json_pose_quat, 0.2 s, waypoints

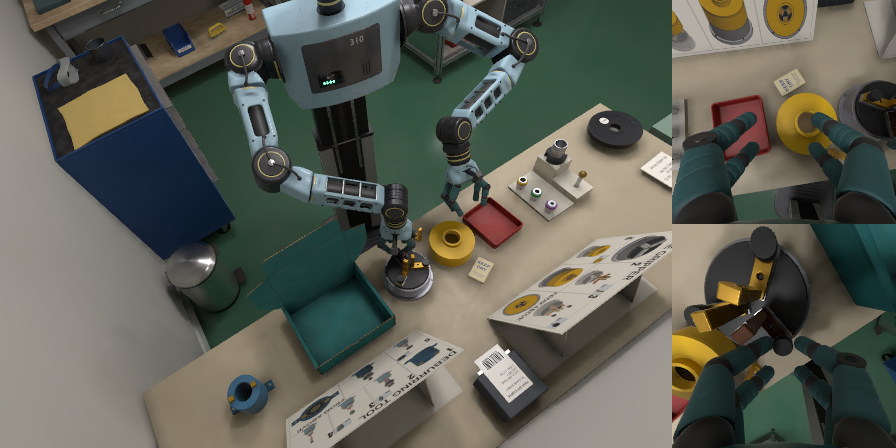R 450 9 100, 0 1 -100, -39 -92 0, 20, tips 19 -18 131, 19 18 131, -19 19 131, -19 -19 131. L 435 224 171, 49 5 -87, 12 -99 1, 56, tips 19 36 131, 19 -36 131, -19 -36 131, -19 36 131. Base. Camera 997 -176 1138, -55 3 -84, 27 95 -15
{"right": {"position": [0.450, 0.009, 0.100], "rotation": [0.002, -0.980, 0.200, 0.001], "gripper": 0.020, "thumb": [0.019, -0.018, 0.131], "index": [0.019, 0.018, 0.131], "middle": [-0.019, 0.019, 0.131], "ring": [-0.019, -0.019, 0.131]}, "left": {"position": [0.435, 0.224, 0.171], "rotation": [0.013, -0.965, -0.059, -0.255], "gripper": 0.056, "thumb": [0.019, 0.036, 0.131], "index": [0.019, -0.036, 0.131], "middle": [-0.019, -0.036, 0.131], "ring": [-0.019, 0.036, 0.131]}, "base": [0.000, 0.000, 0.000]}

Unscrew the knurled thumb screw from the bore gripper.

{"right": {"position": [0.454, 0.016, 0.101], "rotation": [0.002, -0.913, 0.407, 0.001], "thumb": [0.019, -0.017, 0.130], "index": [0.019, 0.019, 0.131]}}
